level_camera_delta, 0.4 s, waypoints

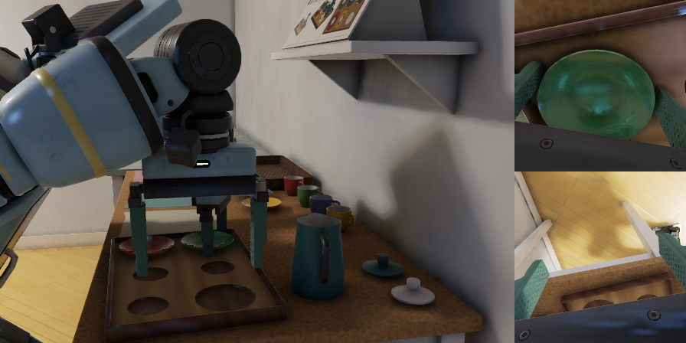R -60 197 505, 0 100 0, -98 0 -19, 110. L -88 352 1004, 0 100 0, -16 0 -99, 110. Base. Camera 378, 0 20 98, 100 0 0

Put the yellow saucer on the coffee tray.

L506486499500500500500 B500500500
